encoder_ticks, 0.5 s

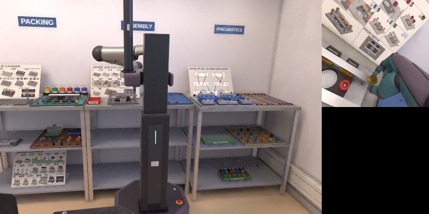R joints -72 92 -69 120 139 55 -69, 497 95 90, 0 0 -100, 100 3 0, 13, tips 15 28 124, 15 66 126, 7 45 63, -10 43 56, -22 42 51. Torso joints 837. Base. Camera -1489 189 472, 96 -15 -25, -15 -99 3
1234,3097,1260,3411,3624,2671,1265,13,15,28,124,15,66,126,7,45,63,-10,43,56,-22,42,51,837,0,0,2048

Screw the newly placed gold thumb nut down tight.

1234,3096,1260,3411,3623,2671,1266,18,15,25,124,15,69,125,7,45,69,-10,41,60,-22,41,54,837,0,0,2048
